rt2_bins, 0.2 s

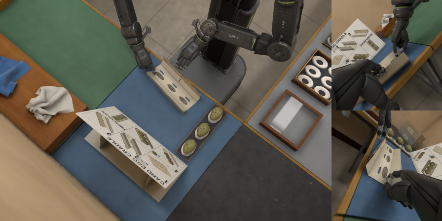R 416 -107 8, 1 3 -100, 36 93 3, 0, tips 28 66 79, 24 92 102, 5 34 54, -8 32 49, -18 31 46. L 303 22 61, 13 -2 -99, -98 15 -13, 80, tips 12 7 104, 18 -86 105, 3 -85 105, -11 -86 102, -23 -85 87. Base. Camera 890 391 1419, -24 -20 -95, -64 77 1

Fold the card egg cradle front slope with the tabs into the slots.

0 128 128 128 128 128 128 255 128 128 128 128 128 128 128 128 128 128 128 128 128 128 128 130 128 125 127 127 128 3 128 128 128 128 128 128 128 128 128 128 128 128 128 128 128 128 128 128
